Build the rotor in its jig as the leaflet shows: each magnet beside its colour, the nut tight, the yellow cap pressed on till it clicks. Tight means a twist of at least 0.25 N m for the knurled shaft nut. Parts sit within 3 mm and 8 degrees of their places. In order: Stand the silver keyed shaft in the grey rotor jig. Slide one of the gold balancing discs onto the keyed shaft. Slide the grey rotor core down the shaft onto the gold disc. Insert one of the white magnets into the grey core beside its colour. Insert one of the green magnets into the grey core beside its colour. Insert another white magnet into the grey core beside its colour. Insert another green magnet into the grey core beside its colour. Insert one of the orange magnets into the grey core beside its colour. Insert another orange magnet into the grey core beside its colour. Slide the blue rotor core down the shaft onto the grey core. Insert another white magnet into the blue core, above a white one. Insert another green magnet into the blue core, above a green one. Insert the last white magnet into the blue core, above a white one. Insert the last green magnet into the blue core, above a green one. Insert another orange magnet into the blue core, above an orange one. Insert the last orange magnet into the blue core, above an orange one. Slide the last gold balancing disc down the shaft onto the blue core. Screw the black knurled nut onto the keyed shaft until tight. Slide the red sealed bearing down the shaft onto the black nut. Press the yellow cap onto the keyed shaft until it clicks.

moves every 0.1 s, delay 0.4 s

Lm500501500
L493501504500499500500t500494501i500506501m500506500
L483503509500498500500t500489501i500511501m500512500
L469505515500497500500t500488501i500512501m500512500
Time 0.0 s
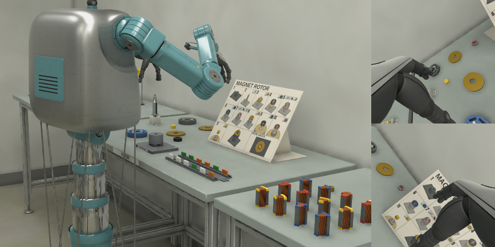C511 R534564808500600500569500573096t515488623i521606624m504606625e520556730 L462568858500600500431500428096t515512623i521394624m504394625e380542867

L457507521500497500500t500487500i500512500m500512500
L449509524500496500500t500488500i500511500m500512500
L446510525500495500500t500488500i500511500m500512500
L446510525500493500500t500489500i500511500m500511500
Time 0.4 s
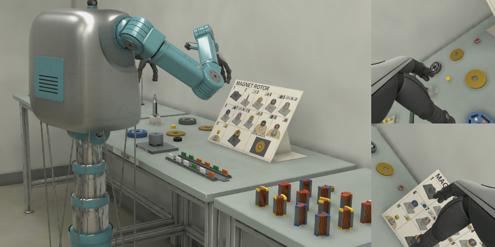C511 R534564808500600500569500573096t515488623i521606624m504606625e520556730 L457569860500600500432500426086t515504624i521403626m504402625e376542867

L446510525500491500500t500490500i500505500m500502500
L446511525500489500500t499500500i500501500m500502500
L445511525500487501500t500501500i500501500
L445510524500486501500t501490499i500510499m500506499
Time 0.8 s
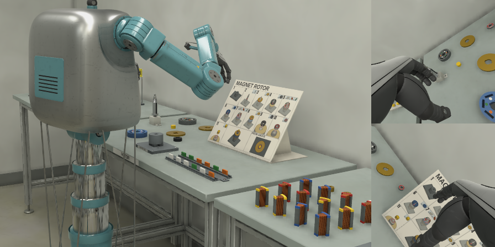C511 R534564808500600500569500573096t515488623i521606624m504606625e520556730 L436572870500600500437501422058t515490624i521417626m504417625e352538866

L445510523500486500500t500498500i500502500m500503500
L445509521500486500500t500492499i500505499m500504499
L445508520500486500500t499504500i500496500m500499500e480463477
L453506517500488500500e486472481
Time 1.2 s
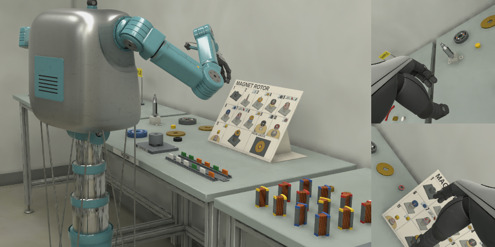C511 R534564808500600500569500573096t515488623i521606624m504606625e520556730 L413577881500600500451500413050t515486624i521421626m504420625e329524859

L464504514500491500500
L478502508500494501500
L491501504
hold
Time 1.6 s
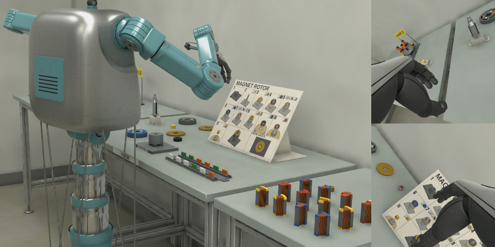C511 R534564808500600500569500573096t515488623i521606624m504606625e520556730 L390581890500600500470500405041t515480624i521425625m504424625e318505849

L500500500
hold
B500501499
B500503493
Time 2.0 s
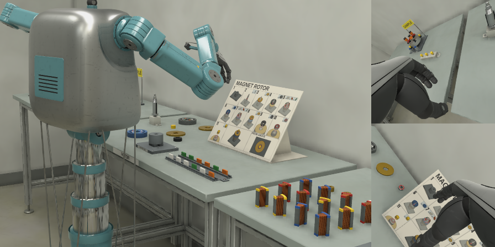C511 R534564808500600500569500573096t515488623i521606624m504606625e520556730 L382581893500600500477500403046t515483624i521423625m504422625e315500845

B499509483
B499515472
B499521461
B499526451
B499530443
B499534436
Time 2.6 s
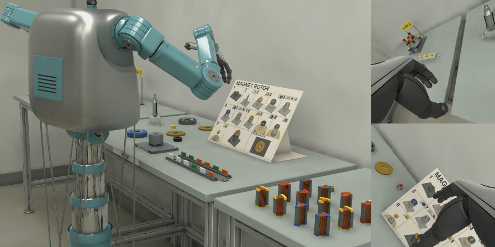C511 R534564805500600500571500570096t515488623i521606624m504606625e516556727 L386581895500600501473500404046t515483624i521423625m504422625e317500852

B499537430
B499539425
B499540423
B499541422
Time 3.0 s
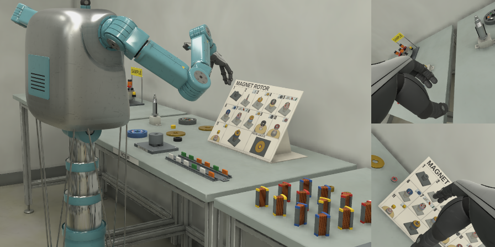C511 R533564795500600500580500560096t515488623i521606624m504606625e506556721 L398581904500600500461500408046t515483624i521423625m504422625e324500868

B499541423
B499539426
B500536431
B500533437
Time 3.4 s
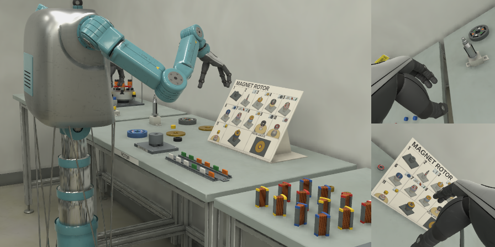C511 R528564779500600500591500541096t515488623i521606624m504606625e485556712 L420581915500600500441500419046t515483624i521423625m504422625e340500897

B499529444
B498525452
B499520462
B499514473
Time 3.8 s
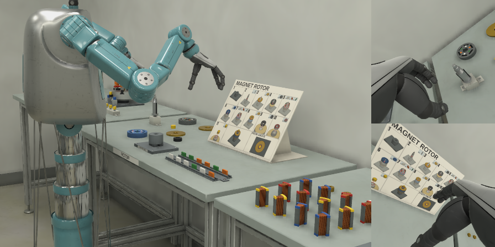C511 R519564764500600500598500519096t515488623i521606624m504606625e463556708 L445581921500600500425500434046t515483624i521423625m504422625e363500921

B499508484
hold
hold
hold
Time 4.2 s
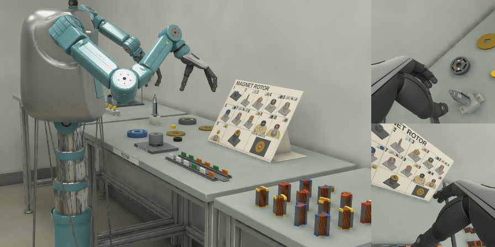C511 R511564754500600500600500503096t515488623i521606624m504606625e446556708 L463581921500600500415500447046t515483624i521423625m504422625e383500935

hold
hold
hold
hold
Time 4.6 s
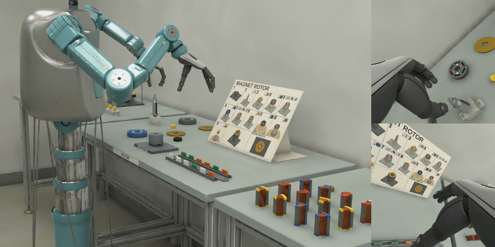C511 R510564753500600500600500501096t515488623i521606624m504606625e445556708 L465581921500600500414500449046t515483624i521423625m504422625e385500935

R500501500 L500501500
R500507500e500511504 L500507500e502503500
R500516500e501523508 L500516500e504509499
R500522500e502530509 L500521500e505513499
R501520500e502528508 L501519500e504512498
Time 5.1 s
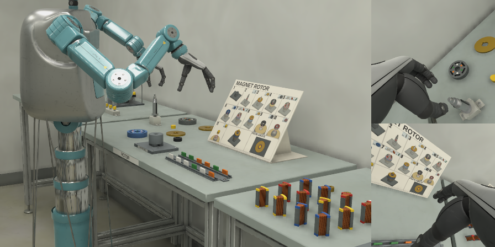C511 R510564753500600500600500501096t515488623i521606624m504606625e445556708 L465581921500600500414500449046t515483624i521423625m504422625e385500935

R500513500e502521508 L500513500e503508499
Re501511507
hold
hold
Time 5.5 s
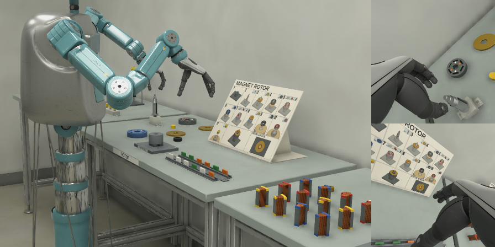C511 R510570753500600500600500501096t515488623i521606624m504606625e445564711 L465587921500600501414500449046t515483624i521423625m504422625e386503935

hold
hold
L500511500t500498500i500501500
L500524500t500495500i500505500m500504500
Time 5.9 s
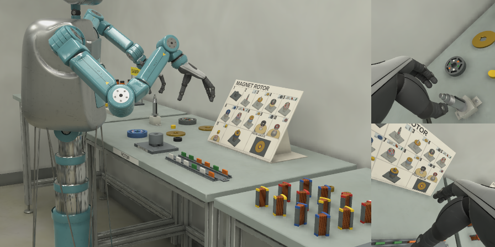C511 R510573753500600500600500501096t515488623i521606624m504606625e445570713 L465590921500600501414500449046t515483624i521423625m504422625e387505935

L500535500
L500538500t500496500i500504500m500504500
L500532500t500496500i500504500m500504500
L499522499i500504500m500504500
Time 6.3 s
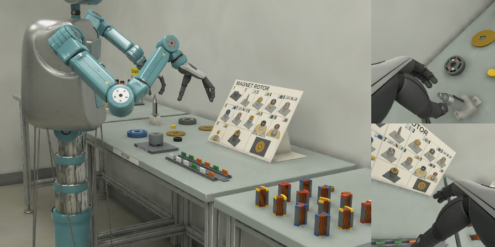C511 R510573753500600500600500501096t515488623i521606624m504606625e445570713 L465593921500600500414500449045t515483624i521423625m504423625e387506935

L499511499t500497500i500504500m500504500
L500503500t500496500i500504500m500504500
Li500504500m500504500
Lt500496500i500504500m500504500
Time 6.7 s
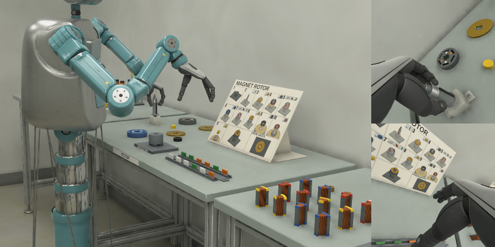C511 R511573753500600500600500501096t515488623i521606624m504606625e445570713 L465608921500600500414500449033t515477624i521430625m504429625e392517937

Lt500496500i500504500m500504500
Lt500496500i500504500m500504500
Lt500501500i500502500m500504500
Li500499500m500504501
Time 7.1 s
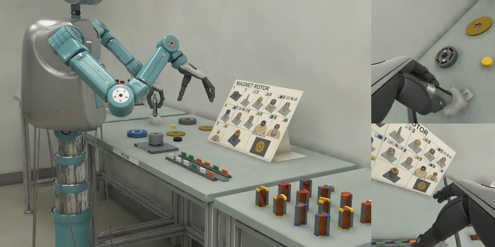C511 R511573753500600500600500501096t515488623i521606624m504606625e445570713 L465609921500600500414500449024t515473624i521435625m504434625e392517937

Li500499500m500504501
L500499500m500505500
L500494500t500498500i500501500m500501500
L500488500t501489497i500506498m500502498
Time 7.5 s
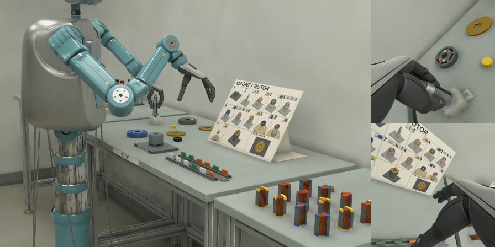C511 R510573753500600500600500501096t515488623i521606624m504606625e445570713 L465609921500600500414500449021t515473625i521436626m504438625e392517937

L500480500t501485496i500509497m500504497
L501474499499500500500t501485496i499509497
L502472496t502485495i499512496m500504498
L505474489500499500500t503483494i499514495m500503499
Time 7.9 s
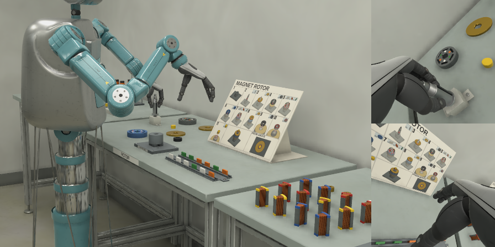C511 R511573753500600500600500501096t515488623i521606624m504606625e445570713 L465607921500600501414500449020t515473625i521436626m504441626e392517937

L511482474500497500500t503480493i499516494m500504499
R500500500 L517492459500496500500t503478492i499518493
L519497449500496500500t503475491i499520492m500505498
L518499446500496500500t502484494i500510496m500505498
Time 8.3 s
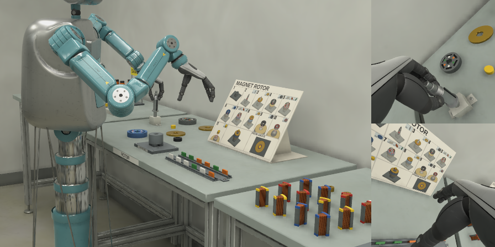C511 R510573753500600500600500501096t515488623i521606624m504606625e445570713 L466596919500600500414500448014t515469623i521436625m504444623e389510936

L517500445500496500500i500509497m500505498
L514499446500496500500t500511505i500492504m500496503
L508498465t500507505i500497503m500499503
L503499487t499505504i500499502m500500503
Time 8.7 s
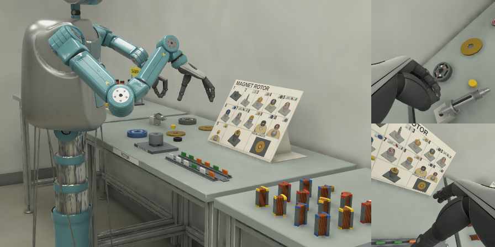C511 R510573753500600500600500501096t515488623i521606624m504606625e445570713 L472594902500600500417500444000t515455619i521447622m504448622e397523937

Lt500498501i500503500m500503501
L499501501t500495500i500505500
Lt500496500i500504500
Li500504500
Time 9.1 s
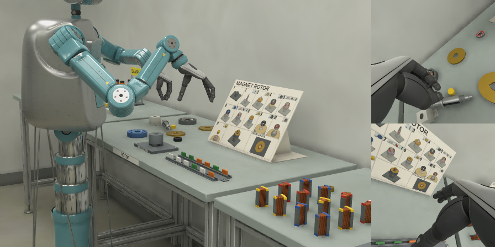C511 R511573753500600500600500501096t515488623i521606624m504606625e445570713 L477593884500600500420500440002t515461624i521442625m504447625e413546930

L501502500501502501500t500500499i500502500
L504509500504506503500t500505500i500496500m500494500
L507516500507511505500t500514500i500486501m500487500
L508521501509513505500t500518500i500483500m500482500
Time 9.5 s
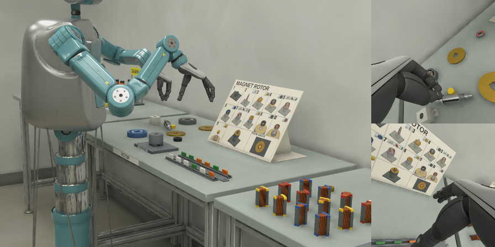C511 R511573753500600500600500501096t515488623i521606624m504606625e445570713 L477593885500600500420500441000t515458625i521446626m504449625e413547929

L508523501510514505500m500486500
L508525501510515505500m500491500
L508528500511515504500
L507532500511515504500
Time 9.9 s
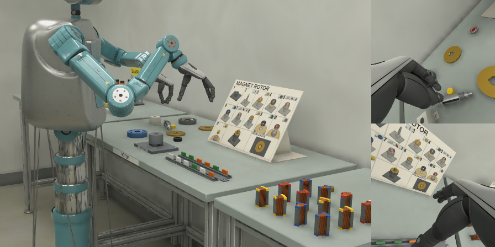C511 R511573753500600500600500501096t515488623i521606624m504606625e445570713 L479599885495599509412500452018t515469625i521436626m504438625e415549928

L507534500510514503500
L505533500507510502500
L503527500504506500500
L501515500
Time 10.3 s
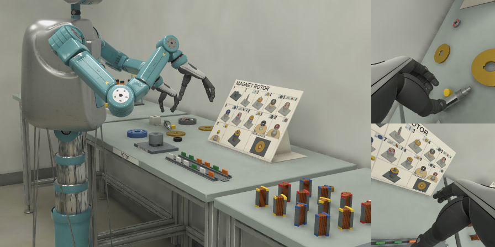C511 R510573753500600500600500501096t515488623i521606624m504606625e445570713 L482609886492597524405500469033t515477624i521430626m504429625e417553925

hold
hold
L499508500
L499516500
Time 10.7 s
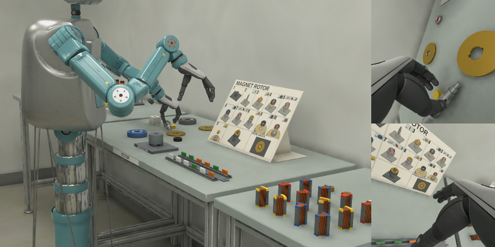C511 R511573753500600500600500501096t515488623i521606624m504606625e445570713 L484621886494594534402500482033t515477624i521430626m504429625e418559922

L499518501
L498514504
L498508507e498496504
L498503510
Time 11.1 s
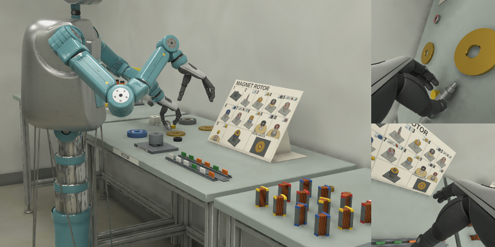C511 R510573753500600500600500501096t515488623i521606624m504606625e445570713 L484624886494594534402500482033t515477624i521430626m504429625e417559921

L498502511i500499500
L497502511499500501500
L497502512
L497501512i500498500
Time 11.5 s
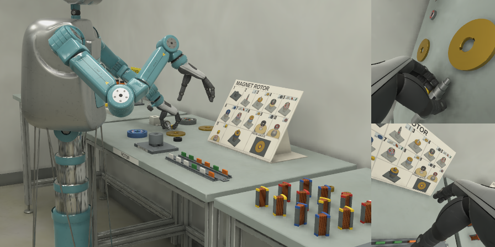C511 R510573753500600500600500501096t515488623i521606624m504606625e445570713 L483628888495594534402501482033t515477624i521430626m504429625e417561921

L498501512
L499500510
L500500506
hold
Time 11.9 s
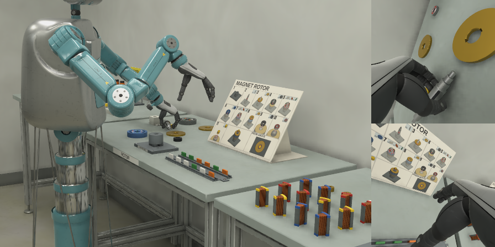C511 R510573753500600500600500501096t515488623i521606624m504606625e445570713 L482628892494594533402500482033t515477624i521430625m504429625e415558924

hold
L500499500t500497500i500502500m500503500
L499499500t500495500i500504500m500505500
L499498500m500505500
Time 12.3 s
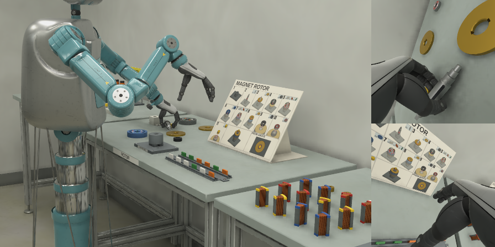C511 R510573753500600500600500501096t515488623i521606624m504606625e445570713 L482628895494594533402500482034t515477624i521429625m504429625e413556925

Lt500496500i500504500m500505500
Lt500496500i500504500m500505500
Li500504500m500505500
Lt500501500i500505500m501500500
Li500502500m500500499
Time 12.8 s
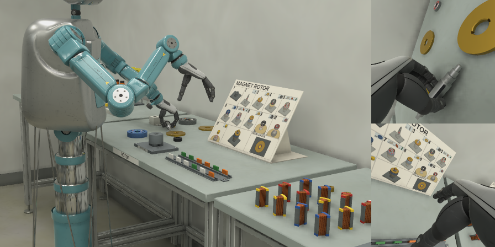C511 R510573753500600500600500501096t515488623i521606624m504606625e445570713 L482628896494594533402500482025t515473624i521432625m504434625e413556925

Lt501489497i500505498m500505498
L500499500t502477493i499511496m500509497
L500497500t503470489i499517494m501511496
L500493500
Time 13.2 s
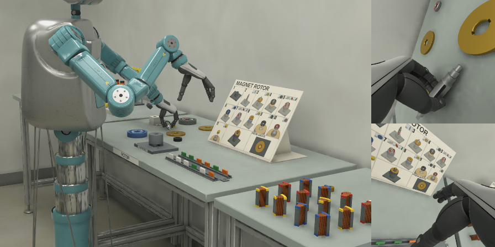C511 R511573753500600500600500501096t515488623i521606624m504606625e445570713 L482628896494594533402500482022t515473625i521436626m504436626e413555925

L500488500i499517494
L501484500m500511496
L501482499
L500483500
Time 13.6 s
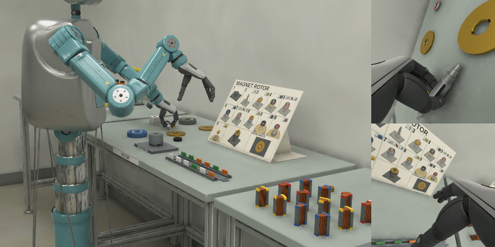C511 R511573753500600500600500501096t515488623i521606624m504606625e445570713 L482627896494594533402500482018t516470624i521437625m504437625e413555925

L500489499
hold
hold
L500499500
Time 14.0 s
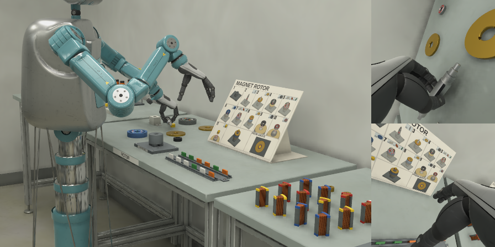C511 R511573753500600500600500501096t515488623i521606624m504606625e445570713 L482621895494594533402500482018t516470624i521437625m504437626e413553927

hold
L499495498498501499500
L499490495495502499500
L498485490490503498500
L498481483486504497500t501473489m500511495
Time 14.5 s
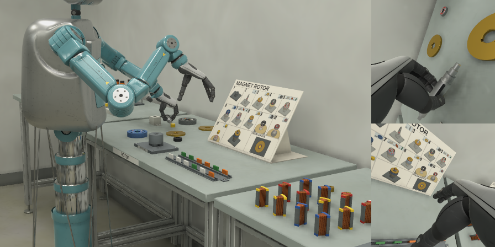C511 R511573753500600500600500501096t515488623i521606624m504606625e445570713 L482620895494594533402500482018t516470624i521437625m504437626e413552927

L497478477484505497500
L497477472483505498500
L496478468482505498500
L496479465482505498500
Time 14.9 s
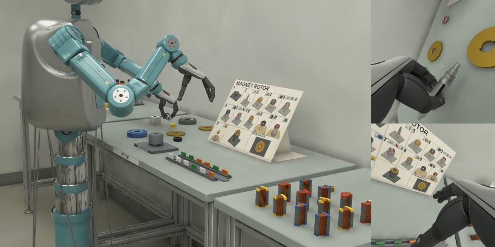C511 R511573753500600500600500501096t515488623i521606624m504606625e445570713 L481616892497597523401500485018t516470624i521437625m504437626e411549929

L496480462482506498500
L496482459482506499500
L496483457482505499500
L496484455481505499500e506505497
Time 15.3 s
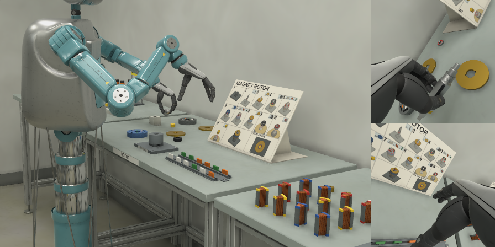C511 R511573753500600500600500501096t515488623i521606624m504606625e445570713 L480606877501600495400501493018t515469624i521437625m503437626e407542932

L495486453481506500500e509508495
L495488453482506500500
L496490453482505500500
L496491453482505501500
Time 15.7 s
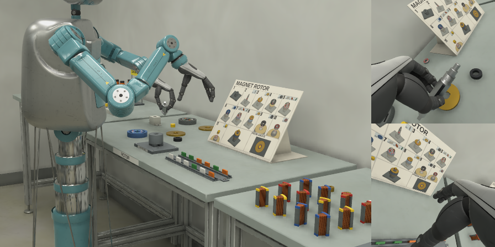C511 R511573753500600500600500501096t515488623i521606624m504606625e445570713 L478599858501595469400502501018t515469624i521437625m503437626e409544931

L496493453482505501500
L496495455482505501500
L497496457482506501500
L497497459482506502500
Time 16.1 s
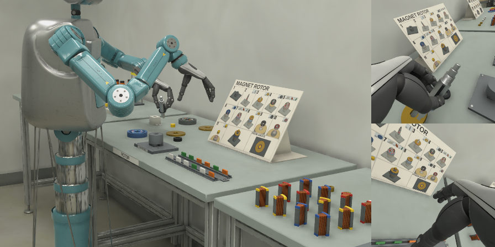C511 R511573753500600500600500501096t515488623i521606624m504606625e445570713 L476595839498585448400502508018t515469624i521437625m503437626e412549929

L497500462482505503500
L497501465482505503500
L497502469482505503500t502474490e510512485
L498504473482505503500
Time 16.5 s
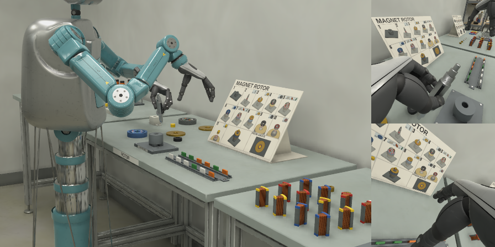C511 R511573753500600500600500501096t515488623i521606624m504606625e445570713 L474592820491569428401503515018t515469624i521437625m503437626e416560922

L499505479483505503500
L499504485485505503500
L500503492490503503500
L501501497
